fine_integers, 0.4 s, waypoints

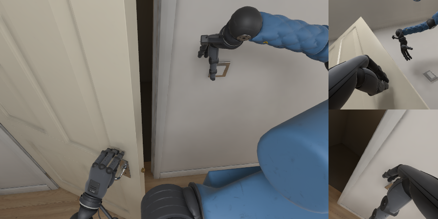R 468 59 1362, 0 0 -100, 100 0 0, 96, tips 17 -13 122, 29 106 124, 6 107 125, -18 107 121. L 270 369 1158, 86 -48 -17, -15 9 -98, 0, tips 17 -42 123, 24 -53 125, 6 -51 124, -13 -52 121. Camera -62 297 1777, 64 -12 -76, -13 -99 5
46767,5893,136233,-22215,-22211,43,9600,1683,-1259,12197,2905,10594,12350,560,10686,12460,-1797,10677,12109,27021,36928,115797,-10151,17303,-14512,0,1695,-4243,12332,2401,-5300,12454,560,-5095,12421,-1299,-5179,12103

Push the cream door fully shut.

46792,5916,136257,-22215,-22208,23,9600,1683,-1258,12197,2905,10594,12350,560,10686,12460,-1797,10676,12109,28020,36400,115819,-10155,17301,-14511,0,2382,-8164,9978,2202,-3001,11232,560,-3869,11794,-1352,-5260,12096
